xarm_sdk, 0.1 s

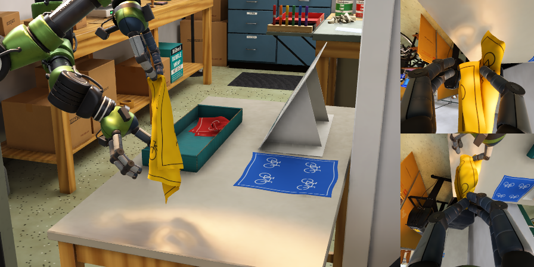R 527 -79 350, 37 -2 -93, -19 98 -9, 0, tips 0 -4 146, 12 7 148, -12 8 147. L 505 -92 142, 66 -28 -69, 39 92 0, 46, tips 0 32 145, 12 -31 147, -12 -31 147. Base. Camera 1006 -1127 621, -32 89 -34, 94 33 -1
right.set_servo_cartesian([527.3, -79.0, 350.4, -174.2, 21.0, -166.9])
right.set_gripper_position(0)
right.move_thumb(0.0, -4.4, 145.8)
right.move_index(11.5, 7.2, 147.6)
right.move_middle(-11.5, 7.7, 146.8)
left.set_servo_cartesian([505.2, -91.6, 142.0, -180.0, 46.2, 157.0])
left.set_gripper_position(309)
left.move_thumb(0.0, 32.0, 145.2)
left.move_index(11.5, -31.0, 146.8)
left.move_middle(-11.5, -30.9, 146.6)
base.move(0.0, 0.0, 0.0)

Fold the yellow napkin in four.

right.set_servo_cartesian([527.4, -79.0, 350.3, -174.2, 21.0, -166.8])
right.set_gripper_position(2)
right.move_thumb(0.0, 3.5, 142.3)
right.move_index(11.5, -0.3, 144.8)
right.move_middle(-11.5, 2.2, 144.8)
left.set_servo_cartesian([509.2, -95.5, 143.4, -180.0, 46.1, 163.5])
left.set_gripper_position(308)
left.move_thumb(0.0, 32.1, 145.2)
left.move_index(11.5, -31.1, 146.7)
left.move_middle(-11.5, -31.0, 146.5)
base.move(0.0, -0.1, 0.0)
